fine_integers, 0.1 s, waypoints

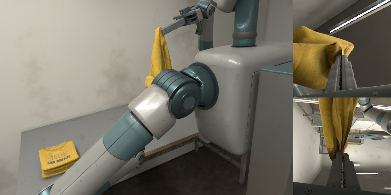R 383 61 630, -5 95 -31, -99 -3 10, 4. L 357 169 389, 27 -48 84, -15 84 53, 2. Base. Camera -340 548 665, 83 -44 -34, -49 -87 -8
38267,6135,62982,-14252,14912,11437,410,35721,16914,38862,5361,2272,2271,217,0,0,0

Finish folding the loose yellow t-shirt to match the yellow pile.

39545,4052,62379,-14263,14914,11434,308,37543,16281,39711,6555,2289,1784,0,-57,-10,-11
